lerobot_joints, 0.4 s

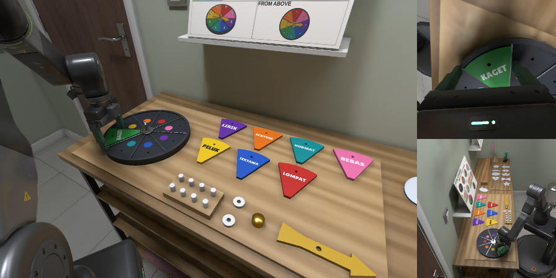R joints -85 45 86 1 48 -63, 165 502 43, -1 0 -100, 54 84 0, 104. Torso joints 405. Base. Camera 241 -153 444, 30 73 -61, 91 -41 -5
{"j1.pos": -85.2, "j2.pos": 45.2, "j3.pos": 86.2, "j4.pos": 0.7, "j5.pos": 48.4, "j6.pos": -62.6, "grip.pos": 95, "t1.pos": 405.0, "forward.pos": 0.0, "left.pos": 0.0, "turn_left.pos": 0.0}

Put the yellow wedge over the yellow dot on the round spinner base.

{"j1.pos": -82.5, "j2.pos": 41.2, "j3.pos": 86.5, "j4.pos": 0.6, "j5.pos": 52.2, "j6.pos": -54.2, "grip.pos": 100, "t1.pos": 405.0, "forward.pos": 0.0, "left.pos": -0.1, "turn_left.pos": 0.0}
